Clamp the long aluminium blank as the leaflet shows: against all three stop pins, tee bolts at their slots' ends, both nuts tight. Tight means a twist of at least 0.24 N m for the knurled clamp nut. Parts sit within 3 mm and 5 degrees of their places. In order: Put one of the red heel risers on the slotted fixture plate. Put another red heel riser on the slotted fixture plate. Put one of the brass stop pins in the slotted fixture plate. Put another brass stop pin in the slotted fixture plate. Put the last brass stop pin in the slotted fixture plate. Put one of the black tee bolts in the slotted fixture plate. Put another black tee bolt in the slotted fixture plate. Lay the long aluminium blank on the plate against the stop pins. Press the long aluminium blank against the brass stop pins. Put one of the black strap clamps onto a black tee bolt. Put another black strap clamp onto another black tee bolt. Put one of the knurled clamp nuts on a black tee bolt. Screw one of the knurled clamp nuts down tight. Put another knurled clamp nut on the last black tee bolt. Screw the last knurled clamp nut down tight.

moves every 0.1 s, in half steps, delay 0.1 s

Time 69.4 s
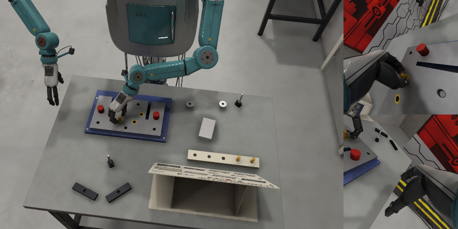C557 R388763450500600500497500400096t515488623i521606624m504606625e352675523 L453777429497600491567508574027t515474625i521432625m504432625e542722467

L502474501
L504458498
L512450494
L538454485500496500500
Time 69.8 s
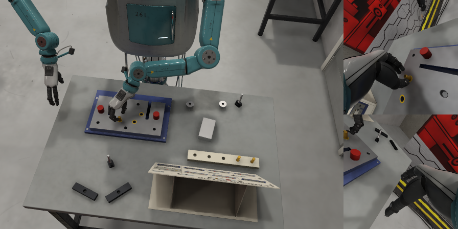C557 R388763450500600500497500400096t515488623i521606624m504606625e352675523 L455769428497600491567508574027t515474625i521432625m504432625e545720465

L565464478500494500500
L583480470503488500500
L588490467503484500500e570488498
L588496470503484500500
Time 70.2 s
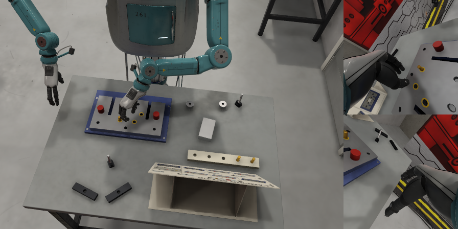C557 R388763450500600500497500400096t515488623i521606624m504606625e352675523 L471764423498600492560508579027t515474625i521432625m504432625e558718464

L588498470503488500500
L588502470503488500500
L588502470503488500500
L588500467503488500500e561482511
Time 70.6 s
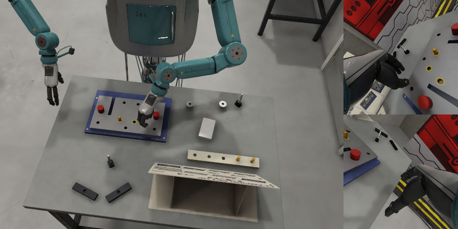C557 R388763450500600500497500400096t515488623i521606624m504606625e352674523 L489764416499600493553506585027t515474625i521432625m504432625e572716466

L588500467503488500500
L588500467502486501500
L588498470502488501500
L590498471501488498500
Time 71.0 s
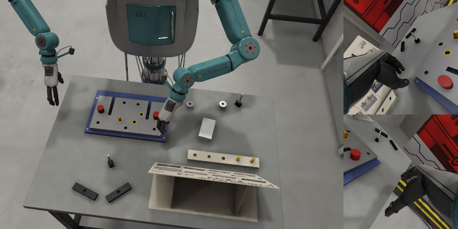C557 R388763450500600500497500400096t515488623i521606624m504606625e352674523 L508764410498600495545505589027t515474625i521432625m504432625e584712470

L588498470501488498500e546474515
L586500468503488500500
L586500468503488500500
L586502468503486500500
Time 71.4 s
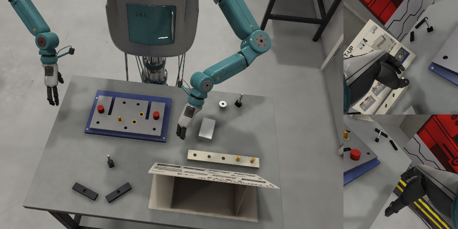C557 R388763450500600500497500400096t515488623i521606624m504606625e352674523 L527763403499600496537504593027t515474625i521432625m504432625e593707473

L586502468500486500500
L588504470500488500500
L588504470503488500500
L588502467503488500500
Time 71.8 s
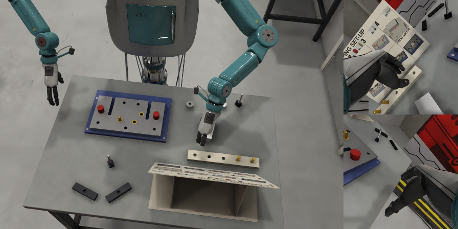C557 R388763450500600500497500400096t515488623i521606624m504606625e352675523 L545764397500600497528503596027t515474625i521432625m504432625e598704477

L588502467503488500500e515480503
L586502468503486500500
L586502468501484498500
L586508468500484500500
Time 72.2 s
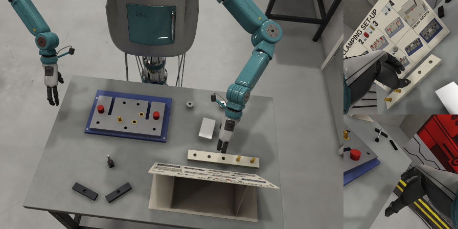C557 R388763450500600500497500400096t515488623i521606624m504606625e352675523 L566765389500600499517501599027t515474625i521432625m504432625e601701477

L585516470500486500500
L571534477
L552548483500496500500
L527554490
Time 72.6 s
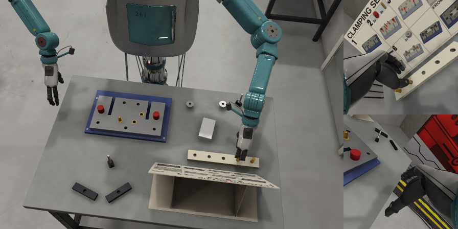C557 R388763450500600500497500400096t515488623i521606624m504606625e352675523 L579771385500600500512500599027t515474625i521432625m504432625e599702476

L508550496
L500540500
L500530500
L500516500
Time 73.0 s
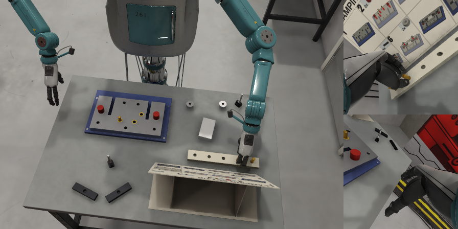C557 R388763450500600500497500400096t515488623i521606624m504606625e352675523 L580780384500600500511500599027t515474625i521432625m504432625e595706475

hold
hold
L500500500
Lt500496500i500502501m500503500
Lt500494500i500504501m500505500
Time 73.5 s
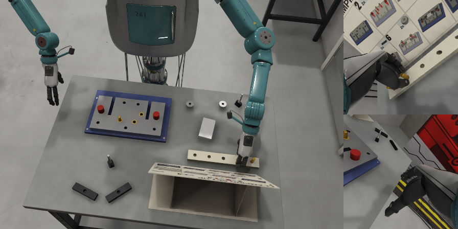C557 R388763450500600500497500400096t515488623i521606624m504606625e352675523 L580780384500600500511500599027t515474625i521432625m504432625e595706475

Lt500494500i500505500m500505500
Lt500495500i500507500m500505500
Lt500495500i500507500m500505500
Lt500495500i500506500m500505500
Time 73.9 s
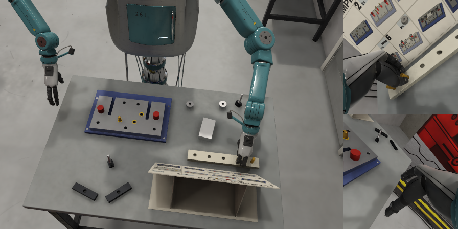C557 R388763450500600500497500400096t515488623i521606624m504606625e352675523 L580780384500600500511500599014t515467625i521439626m504439626e595706475

Lt500495500i500507500m500506500
Lt500495500i500507500m500506500
Lt500500499i500502499m500506500
Lt500494498i499505498m500501499
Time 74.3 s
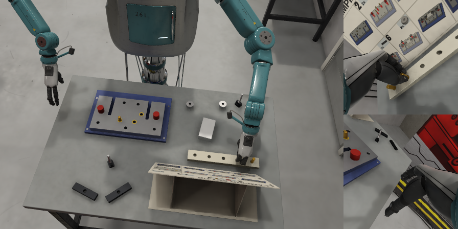C557 R388763450500600500497500400096t515488623i521606624m504606625e352675523 L580780384500600500511500599005t515464625i522445627m504445626e595706475

Lt501489496i499506497m500501498
Lt501488497
hold
Lm500503498
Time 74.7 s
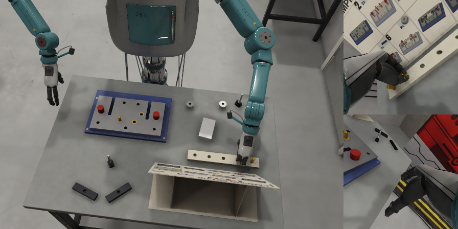C557 R388763450500600500497500400096t515488623i521606624m504606625e352675523 L580781384500600500511500599003t515463625i521445626m504444626e595706475

L500498500i499507497
L500494500
L500490500
L500488500
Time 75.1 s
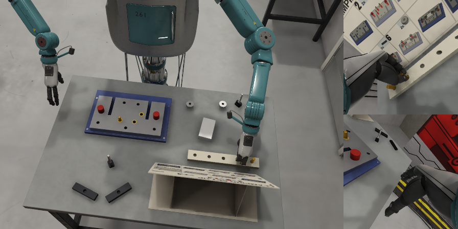C557 R388763450500600500497500400096t515488623i521606624m504606625e352675523 L580780384500600500511500599003t515463625i521445626m504444625e595706475

L500488500
L500486500
L500488500
L502490501
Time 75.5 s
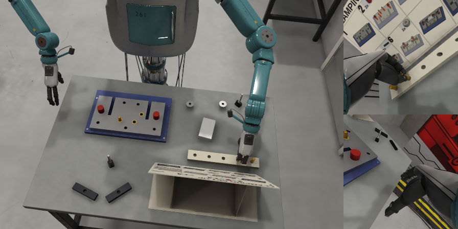C557 R388763450500600500497500400096t515488623i521606624m504606625e352675523 L580777384500600500511500599003t515463625i521445626m504444625e596705475

L500492503
hold
L500498500
hold
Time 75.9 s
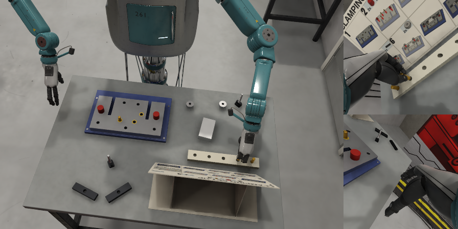C557 R388763450500600500497500400096t515488623i521606624m504606625e352675523 L580776385500600500511500599003t515463625i521445626m504444625e597704476

hold
hold
L499488502
L499474502e512482501
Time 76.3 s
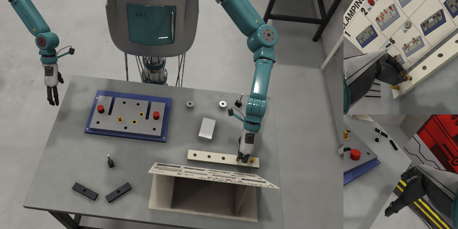C557 R388763450500600500497500400096t515488623i521606624m504606625e352675523 L580775385500600500511500599003t515463625i521445626m504444625e598704476

L497458500
L490448503
L466448510
L443454518500502500500
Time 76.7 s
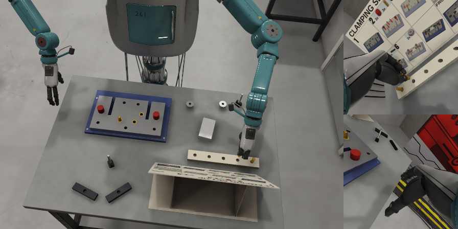C557 R388763450500600500497500400096t515488623i521606624m504606625e352675523 L577765386500600500511500599003t515463625i521445626m504444625e601699477

L427468526500508500500
L424480531501514498500
L421490535503516500500
L420496533502516501500
